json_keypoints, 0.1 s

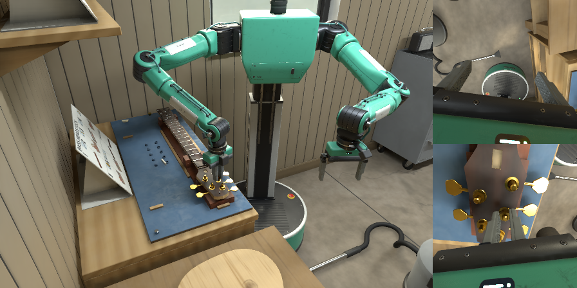R 551 -269 87, 0 0 -100, -66 75 0, 16. L 701 131 197, 0 0 -100, 0 -100 0, 110. Base. Camera 1524 -257 833, -85 -1 -52, 0 100 -2
{"right": {"points": [551.3, -269.5, 206.9, 562.9, -283.0, 86.9, 538.9, -255.8, 87.0]}, "left": {"points": [701.7, 130.7, 316.8, 701.5, 65.8, 196.8, 701.3, 195.8, 196.8]}, "base": [0.0, 0.0, 0.000]}

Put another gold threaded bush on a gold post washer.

{"right": {"points": [552.4, -269.3, 204.8, 554.9, -278.7, 84.8, 549.2, -259.2, 84.9]}, "left": {"points": [702.1, 130.6, 316.7, 702.0, 65.6, 196.7, 701.9, 195.6, 196.7]}}
